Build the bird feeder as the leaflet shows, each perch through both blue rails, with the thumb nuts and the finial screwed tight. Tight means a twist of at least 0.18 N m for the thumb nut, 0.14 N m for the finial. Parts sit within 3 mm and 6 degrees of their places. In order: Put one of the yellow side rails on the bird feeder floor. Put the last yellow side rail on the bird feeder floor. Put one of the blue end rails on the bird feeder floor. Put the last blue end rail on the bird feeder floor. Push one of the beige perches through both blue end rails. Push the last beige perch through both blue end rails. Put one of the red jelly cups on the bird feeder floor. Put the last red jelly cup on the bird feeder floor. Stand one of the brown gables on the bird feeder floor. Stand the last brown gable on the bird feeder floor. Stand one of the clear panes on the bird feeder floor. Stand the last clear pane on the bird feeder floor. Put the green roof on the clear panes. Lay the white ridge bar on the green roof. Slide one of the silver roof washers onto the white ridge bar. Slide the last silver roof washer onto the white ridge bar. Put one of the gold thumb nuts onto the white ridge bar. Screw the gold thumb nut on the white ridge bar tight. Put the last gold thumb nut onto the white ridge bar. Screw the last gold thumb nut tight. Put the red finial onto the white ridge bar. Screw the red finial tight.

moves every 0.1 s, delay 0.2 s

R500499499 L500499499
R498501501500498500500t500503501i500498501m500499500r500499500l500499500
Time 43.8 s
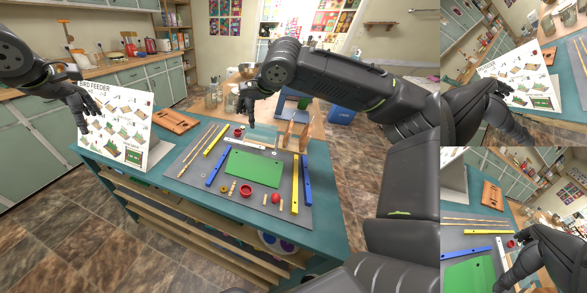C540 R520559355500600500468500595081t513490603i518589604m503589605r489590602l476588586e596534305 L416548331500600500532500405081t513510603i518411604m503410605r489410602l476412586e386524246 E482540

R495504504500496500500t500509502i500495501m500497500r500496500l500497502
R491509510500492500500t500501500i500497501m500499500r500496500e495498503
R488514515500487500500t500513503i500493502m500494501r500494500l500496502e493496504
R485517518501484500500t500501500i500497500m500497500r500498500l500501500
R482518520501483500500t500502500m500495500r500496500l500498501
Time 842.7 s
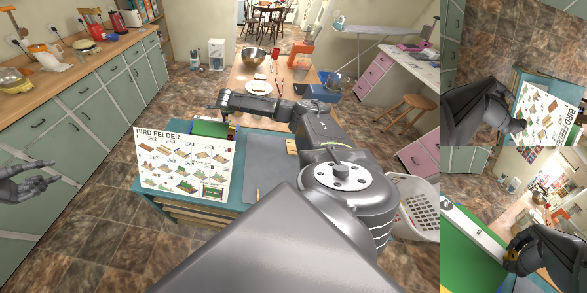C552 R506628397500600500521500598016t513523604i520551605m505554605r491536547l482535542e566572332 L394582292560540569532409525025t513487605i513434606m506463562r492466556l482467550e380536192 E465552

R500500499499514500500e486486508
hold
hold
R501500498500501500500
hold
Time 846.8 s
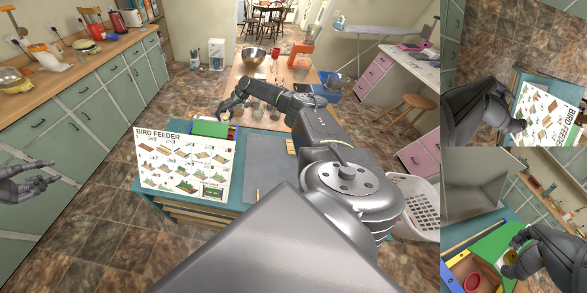C552 R506628395500600500400500496037t513514604i520564606m506564606r492533555l482533550e562569334 L394582292560540569532409525025t513487605i513434606m506463562r492466556l482467550e380536192 E465552

Rt500505500i500494500m500494500
hold
Rt500504500i500494500m500494500
Rt500504500i500494500m500494500
Ri500494500m500494500
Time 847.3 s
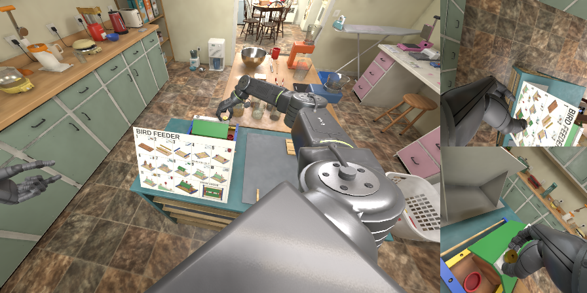C552 R506628395500600500400500497028t513519604i520559606m506559606r492533555l482533550e562569335 L394582292560540569532409525025t513487605i513434606m506463562r492466556l482467550e380536192 E465552

Rt500504500i500494500m500494500
Rt500499500i500494500m500499499
R500500499500501500500t500502500i500498500m499497499
R500500499500506500500t500508498i500497498m499495498
R500500499500513500500t501515497i499495498m499493498r500500498l500500498
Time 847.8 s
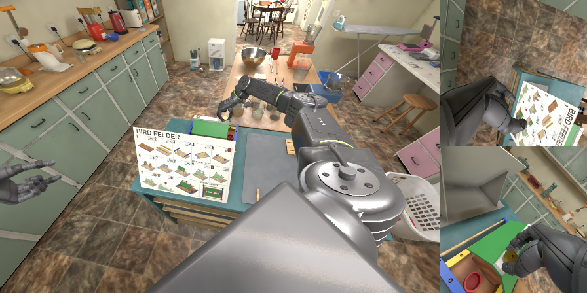C552 R506628395500600500400500497022t513519605i520551606m506555606r492533555l482533550e562569335 L394582292560540569532409525025t513487605i513434606m506463562r492466556l482467550e380536192 E465552

R501500499500523500500t501513497m500494498
R501500499500530500500t501513497r500500497l501500498
R501499499500535500500i499493498m500493497l501500498e522488494
R500499499501536500500t502514496m500492497r500500498
R500500499501537500500t502516496i498492498m500491497r500500498l500500498
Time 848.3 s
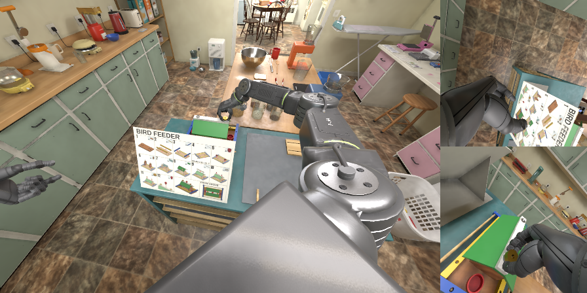C552 R506628396500600500403501526019t512521604i520551606m505554606r492533553l483533548e568567333 L394582292560540569532409525025t513487605i513434606m506463562r492466556l482467550e380536192 E465552

R500500500500537501500r500500498l500500498
R500500500500537501500r500500498
R500500500500537501500r500500498l500500498
R500500500500537500500
R500500501500537500500
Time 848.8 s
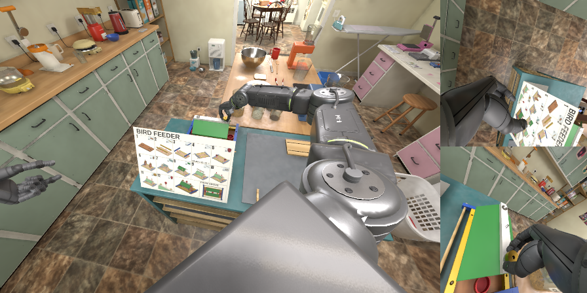C552 R506628396501600500432501573017t512521604i519549606m506553606r492533550l482533545e575563331 L394582292560540569532409525025t513487605i513434606m506463562r492466556l482467550e380536192 E465552

R500500501501537500500t504516496i499495498r500501499l500501499
R500500500501538500500
R501500500500538500500e481504508
R502500500500538500500
R501500500500537500500t503515496m499491496r500501499l500501499
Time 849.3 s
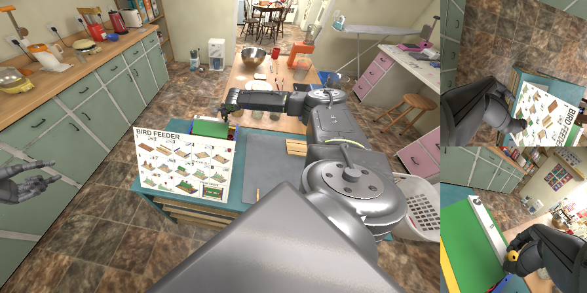C552 R505628396500600500482500598017t512522604i519550605m506554606r492534548l482534543e572564332 L394582292560540569532409525025t513487605i513434606m506463562r492466556l482467550e380536192 E465552

R501500499500536499500
R501500498500531499500e474502508
R501500498500524499500
R500500498499515499500r499501500e484496505
R500500498499507500500
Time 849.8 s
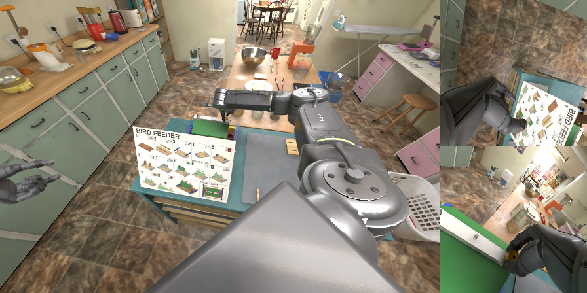C552 R506628397500600501534499594017t512522604i519550605m506554606r492535547l482535543e563565335 L394581292560540569532409525025t513487605i513434606m506463562r492466556l482467550e380536192 E465552

hold
Rt503513497
R501500499t503514496
hold
hold
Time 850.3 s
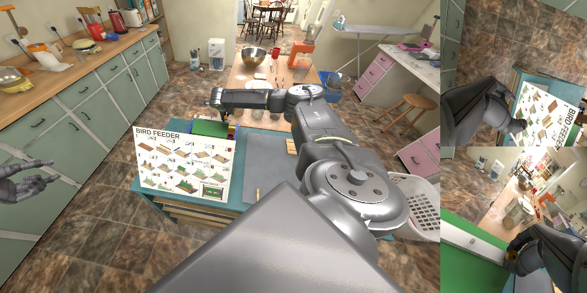C552 R506627397500600500543500591017t513522604i519550605m506554606r491536547l482535543e559564336 L394581292560540569532409525025t513487605i513434606m506463562r492466556l482467550e380536192 E465552

Rt501507498i500497499m500495498
Rt500499500i500499500m500499500
Ri500501500m500501500
Rt500499500i499502500m500502500
Rt500498500i499503500m500502500
Rt500497500i500503500m500502500
Rt500492500i500512499m500509499r500500501l500500502
Ri500513499m500509499r500499505l500499503
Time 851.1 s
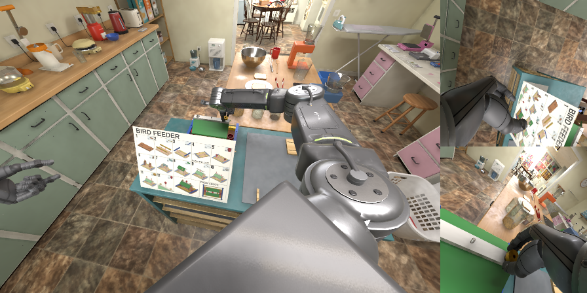C552 R506628397500600500542500591022t513520604i519553606m506557606r491536547l482535543e559564336 L394581292560540569532409525025t513487605i513434606m506463562r492466556l482467550e380536192 E465552

Rt500496500i500509500m500507500l501498505
Rm500502500r500499503l500499503
Ri501500500r500500502l500500503
Rr500500502l500500502
R500498499
Rr500500502
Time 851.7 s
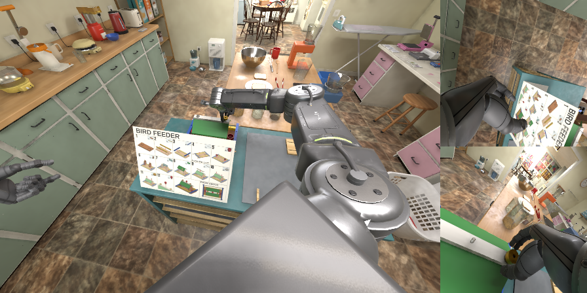C552 R506628397500600500542500591039t513514604i520565605m506565605r491534552l482533548e559564336 L394581292560540569532409525025t513487605i513434606m506463562r492466556l482467550e380536192 E465552

R500497499l501500501e497495501
hold
hold
Rr500499501l500500501
hold
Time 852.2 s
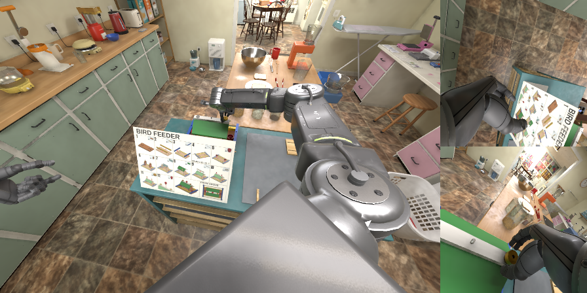C552 R506628397500600500542500591039t513514604i520565605m506565605r491534555l482533549e559563337 L394582292560540569532409525025t513487605i513434606m506463562r492466556l482467550e380536192 E465552

hold
R501499499500489500500
R501500498500476500500
R501500498500459500500
R501499497500446500500
R501498497500438500500
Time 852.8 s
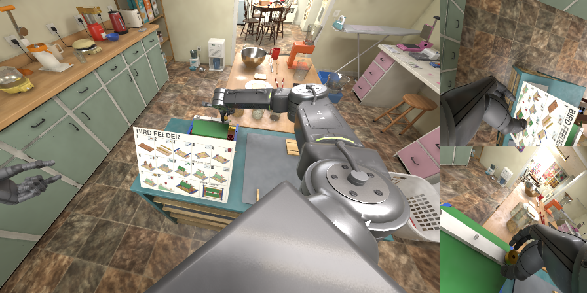C552 R506628396500600500526500597039t513514604i520565605m506565605r491534556l482533550e562563336 L394582292560540569532409525025t513487605i513434606m506463562r492466556l482467550e380536192 E465552

R501498496500435501500e525490491
R502498498500439502500
R502498500500444502500
R502497501501446502500
R502497500501445501500
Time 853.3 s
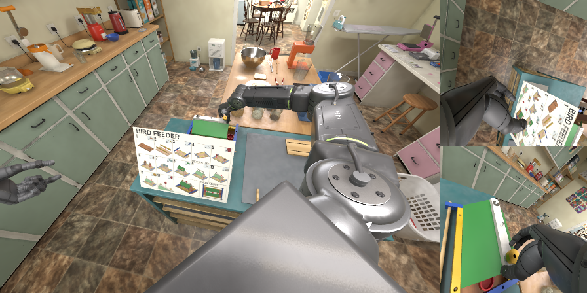C552 R505628395502600499439502579039t513514604i520565605m506565605r491534556l482533550e573559332 L394582292560540569532409525025t513487605i513434606m506463562r492466556l482467550e380536192 E465552

R501497499500446502500
R499497498500453503500
R499498498500463503500
R500499498500478501500
hold
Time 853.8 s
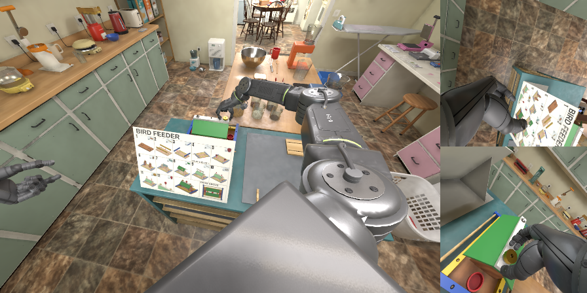C552 R506627396500600500401501513039t513514604i520565605m506565605r491534556l482533550e568564334 L394582292560540569532409525025t513487605i513434606m506463562r492466556l482467550e380536192 E465552

hold
hold
Rt500501500i500499500m500499500
Rt500505500i500496500m500495500
R500499499
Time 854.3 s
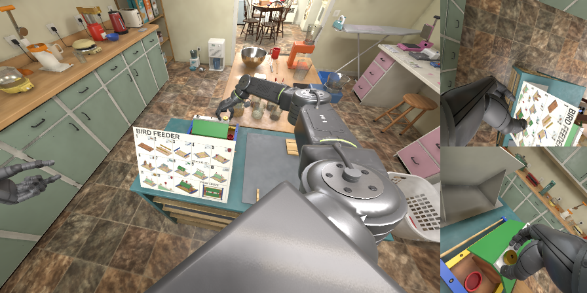C552 R506627395500600500400500500039t513514604i520565605m506565605r491534556l482533550e563566335 L394582292560540569532409525025t513487605i513434606m506463562r492466556l482467550e380536192 E465552

Rt500505500i500495500m500495500
Rt500504500i500496500m500495500
Rt500504500i500496500m500495500
Rt500504500i500496500m500495500
Rt500504500i500496500m500495500
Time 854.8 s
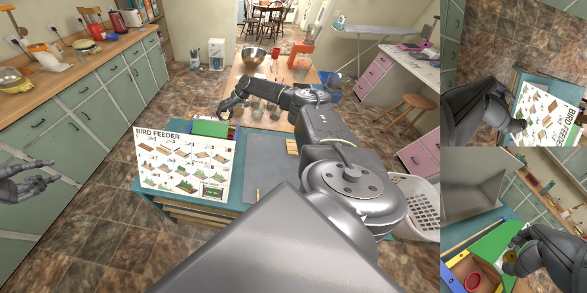C552 R506627395500600500400500500026t513520605i520559605m506558605r491534556l482533550e563566335 L394582292560540569532409525025t513487605i513434606m506463562r492466556l482467550e380536192 E465552

Rt499500500i500496500m500499500
R500500499500505500500i500496500
R500500499500512500500i500496500
R500501499500522500500i500495500
R500501499501530500500t501506499i499500500m499497499e521490494
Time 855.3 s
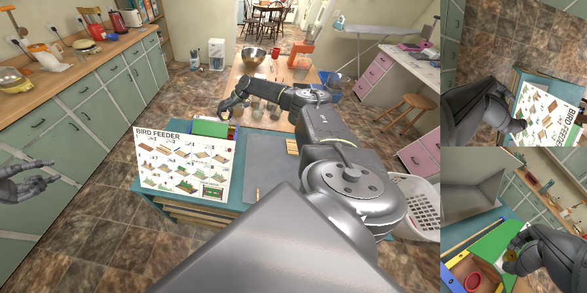C552 R506627396500600500400501503021t512520605i520553605m506556606r491534556l482533550e564566335 L394582292560540569532409525025t513487605i513434606m506463562r492466556l482467550e380536192 E465552

R500501499501536500500t502511497i499498499m499495498r500500498l500500498
R500500499500539500500t503517496i499496498m499493497
R500500500500540501500t503516495i499493497m500492497r500500497l501500498
R500499500500540501500t502515496l501500498
R500499499500539501500r500500498
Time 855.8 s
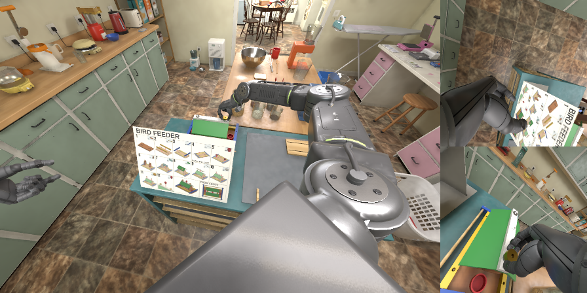C552 R506628396502600500414502550018t512523604i520552605m505555605r491534554l482533549e572561333 L394581292560540569532409525025t513487605i513434606m506463562r492466556l482467550e380536192 E465552

R500499500501540501500r500500498l500500498
R500500500501540501500r500500498l500500498
R500500500501540500500
R501500500501540500500r500500498l500500498e484502507
R501500500500541500500
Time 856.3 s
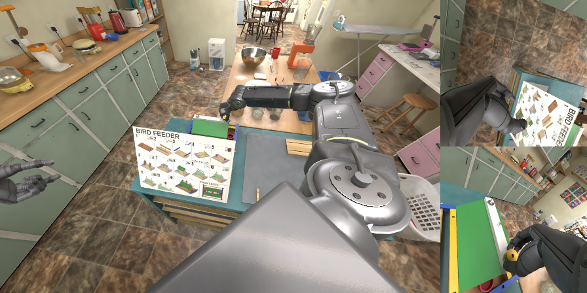C552 R506628396500600500457500590018t512523604i520552605m505555605r491533551l482533546e574558332 L394581292560540569532409525025t513487605i513434606m506463562r492466556l482467550e380536192 E465552

R501500500500541500500
R501501499500540499500r500501498l500501499
R501501499500535499500
R501501500500529499500
R501501500500519499500
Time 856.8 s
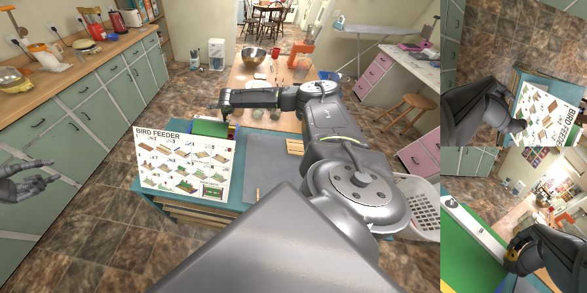C552 R506628396500600500517500599018t512523604i520552605m505555605r492534549l482534544e566560335 L394581292560540569532409525025t513487605i513434606m506463562r492466556l482467550e380536192 E465552

hold
Rt503515496r500501499l500501499
hold
hold
hold
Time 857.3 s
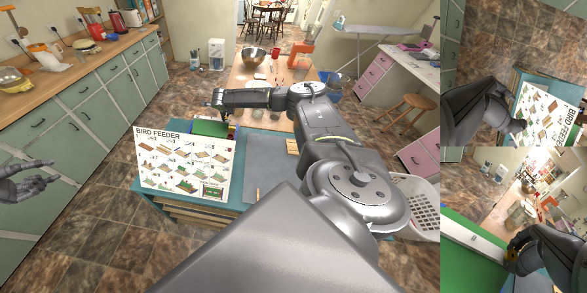C552 R506628397500600500537500593018t512523604i520552605m505555605r492535548l482535543e560562337 L394581292560540569532409525025t513487605i513434606m506463562r492466556l482467550e380536192 E465552

hold
R501499499
R501498498
hold
R501497499t502510498i498495499m500494498r500501500
hold
R501496498
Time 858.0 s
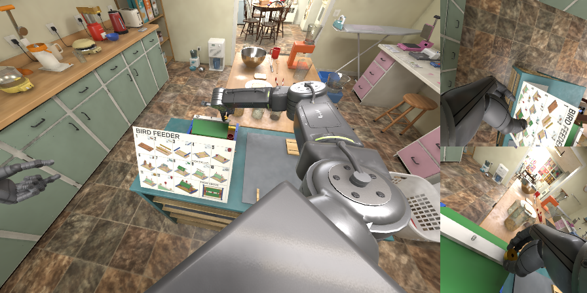C552 R506627396500600500537500593018t512523604i521552605m505555605r492535547l482535543e560561336 L394581292560540569532409525025t513487605i513434606m506463562r492466556l482467550e380536192 E465552

hold
hold
hold
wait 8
R501499499
R501501499t500510497
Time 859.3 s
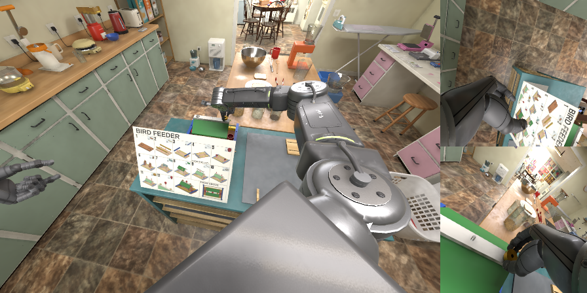C552 R506627396500600500537500593019t513522605i520553605m505555605r492536547l482535543e561561336 L394581292560540569532409525025t513487605i513434606m506463562r492466556l482467550e380536192 E465552

R501502499
R500503499t500508498i500496499m500496498
Rt500503500i500499500m500498500
Rt500499500i500501500m500501500
Rt500498500i499501500m500501500
Rt501498500i499502500m500502500
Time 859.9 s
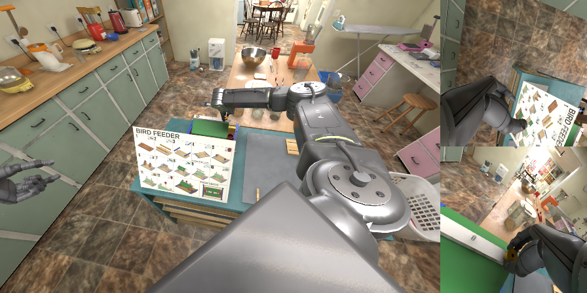C552 R506628396500600500537500593020t512522604i520553605m505556606r492536547l482535543e560562337 L394581292560540569532409525025t513487605i513434606m506463562r492466556l482467550e380536192 E465552

Rt501497500i500502500m500502500
Rt500495500i500507500m500505500r500499501l500500501
Rt500493500i500510500m500507500r500499504
Rt500495500i500508500r500499503l501498504
Rr500499506l501497504
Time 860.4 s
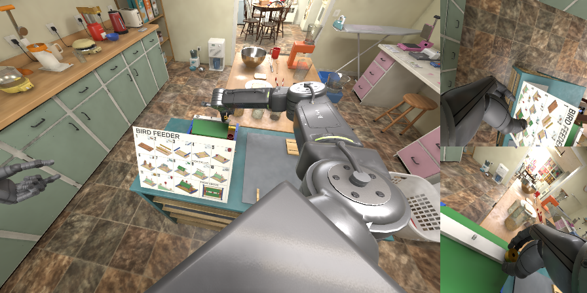C552 R506628396501600500537500593029t513518604i520559606m505560606r492535548l481535543e560562337 L394581292560540569532409525025t513487605i513434606m506463562r492466556l482467550e380536192 E465552

Rl501499504
Rr500499504l500500503
R501499499500499500500r500500502l500500502
R501499499500490500500
R501498499500477500500l500500501e515494496
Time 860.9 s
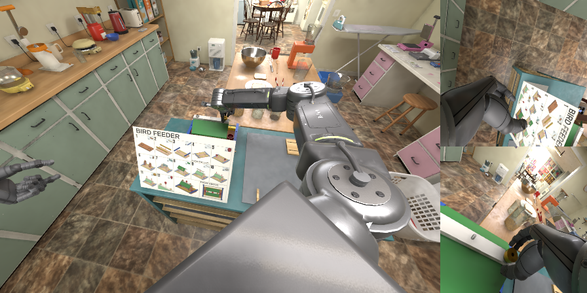C552 R506628396500600500537500593038t513514604i520565606m505565606r492534555l482533548e560562337 L394581292560540569532409525025t513487605i513434606m506463562r492466556l482467550e380536192 E465552

R500498498500460500500l500500501
R500498497499447501500
R501499497499440501500
R502498497500438501500
R501498498500441501500
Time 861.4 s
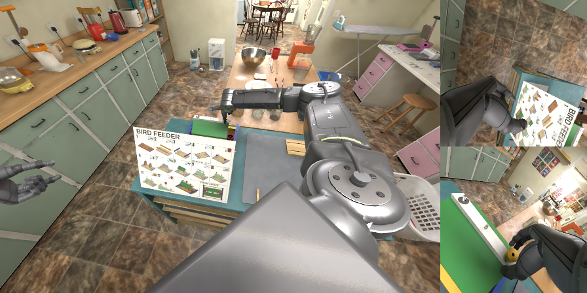C552 R506628396501600499488501599038t513514604i520565606m505565606r492534555l482533550e568560334 L394582292560540569532409525025t513487605i513434606m506463562r492466556l482467550e380536192 E465552

R501497499501445502500
R501497500501447502500
R501497500501447502500
R500497499500447502500
R499497498500454502500e471512510
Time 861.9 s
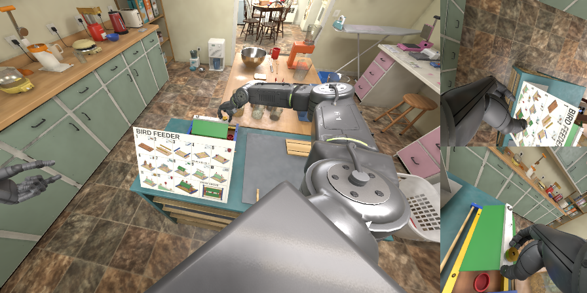C552 R506628395502600500416502554038t513514604i520565606m505565606r492534555l482533550e574560332 L394582292560540569532409525025t513487605i513434606m506463562r492466556l482467550e380536192 E465552

R499497498500464502500
R499497498500479501500
R500498498
hold
hold
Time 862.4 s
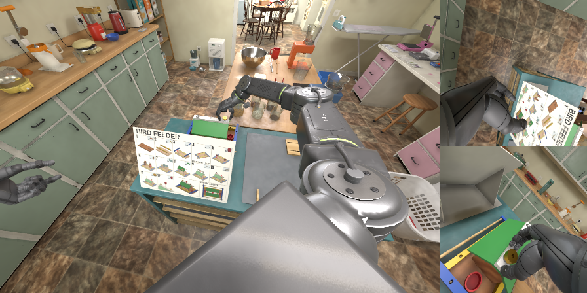C552 R506628395500600500400500501038t513514604i520565606m505565606r492534555l482533550e565564335 L394582292560540569532409525025t513487605i513434606m506463562r492466556l482467550e380536192 E465552

R501499499500500500500t500501500i500499500m500498500
Rt500505500i500495500m500494500
hold
Rt500505500i500494500m500494500
Rt500504500i500494500m500494499
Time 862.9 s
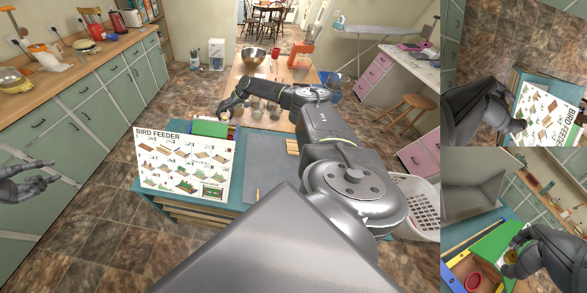C552 R506627395500600500400500500033t513516604i520562606m505561606r492534555l482533550e564565335 L394582292560540569532409525025t513487605i513434606m506463562r492466556l482467550e380536192 E465552

Rt500504500i500494500m500494500
Rt500504500i500494500m500494500
Rt500504500i500494500m500497500
Rt500499500i500494500m500500499
R500500499500505500500i500494500
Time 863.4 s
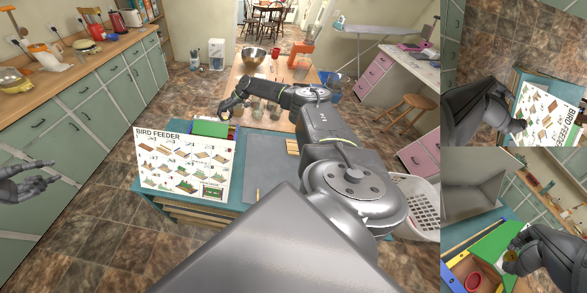C552 R506627395500600500400500500020t513521605i520553606m505554606r492534555l482533550e564565335 L394582292560540569532409525025t513487605i513434606m506463562r492466556l482467550e380536192 E465552

R500501499500512500500t500506499i500498499m500496499
R500501499500522500500t501513497i499497498m500493498r500500498l500500498
R500501499501530500500l501500498
R501501500501536500500t501512497i499496499r500500497
R500501500501539500500t501513497i499495498m499492497l501500498
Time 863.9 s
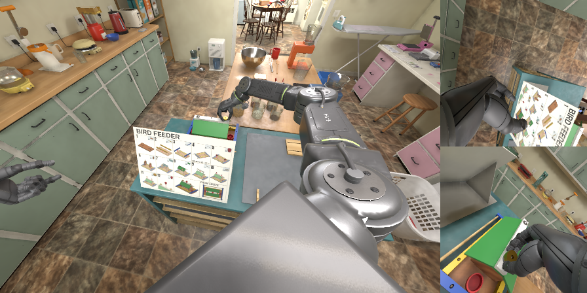C552 R506628395501600500402501518018t512522605i520550605m506554606r492534554l482533549e567564334 L394582292560540569532409525025t513487605i513434606m506463562r492466556l482467550e380536192 E465552

R500501500500540501500t502514496i499494498r500500498e510484498
R500501499500539501500t502516496i499493498m499491497r500500498l500500498
R500501499500539501500i499494498r500500498l500500498
R501501499500540500500r500500498
R501501500500540500500m500490496r500500498l500500498
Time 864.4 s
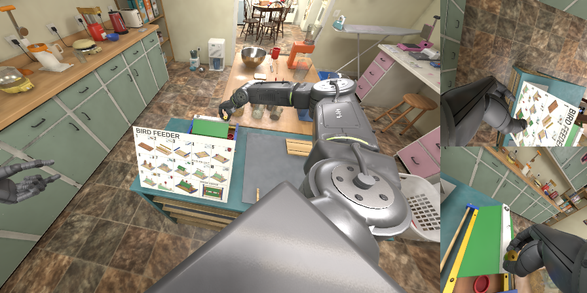C552 R506627396500600500428500569016t512523604i520550605m505554605r492534551l483533546e574557333 L394581292560540569532409525025t513487605i513434606m506463562r492466556l482467550e380536192 E465552

R500500500501540500500r500500498l500501498
R500501500501540500500
R500501500501540499500
R501501500500541499500r500501499l500501499
R501501499500540499500e471503510
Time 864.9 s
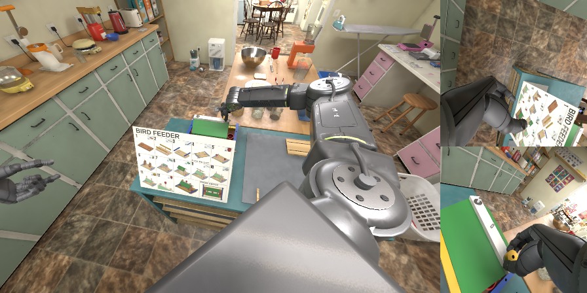C552 R506627396499600500480500598016t512523604i520550605m505554606r492534548l482534544e571557333 L394581292560540569532409525025t513487605i513434606m506463562r492466556l482467550e380536192 E465552

R501501499500536499500
R501501499500529499500
R501502498500519499500t503515496r499501499l500501500
hold
hold
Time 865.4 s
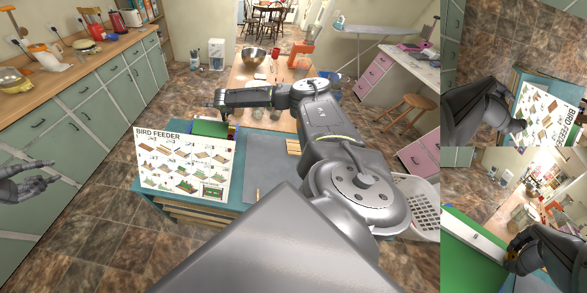C552 R506628397499600500533500594016t512523604i520550605m505554606r492535548l482535543e562559337 L394582292560540569532409525025t513487605i513434606m506463562r492466556l482467550e380536192 E465552

hold
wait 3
Rt501510498i499496499m500493498
Rt500502500i500499500m500498500
Rt500499500i500501500m500501500
Rt500499500i500501500m500501500
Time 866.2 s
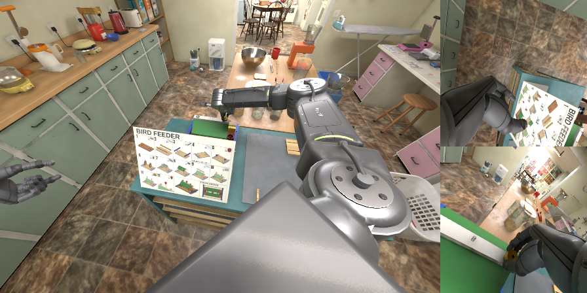C552 R506628397500600501537499593017t513523605i520551605m505554606r491535547l482535543e560560337 L394582292560540569532409525025t513487605i513434606m506463562r492466556l482467550e380536192 E465552

Rt500498500i500502500m500502500
Rt500497500i500502500m500502500
Rt500494499i500509499m500507499r500500501l500500501
Rt500489500i500516499m500512499r500498503l500498504
Ri500514500r500499505l500499503
Rr500499503l501498504
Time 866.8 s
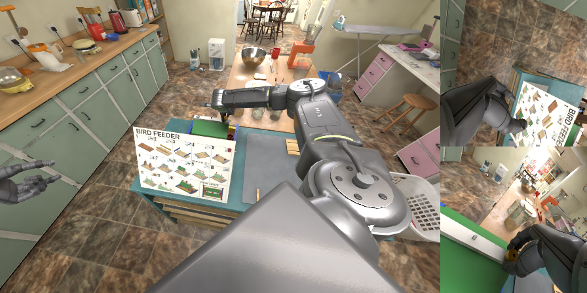C552 R506628396500600500538500593025t513519605i520555605m505558606r491535547l482535543e560560337 L394582292560540569532409525025t513487605i513434606m506463562r492466556l482467550e380536192 E465552

Rr500500502l500500503
Rr500500502
Rl500500501
Rr500500502l500500501
R500498499r500500502
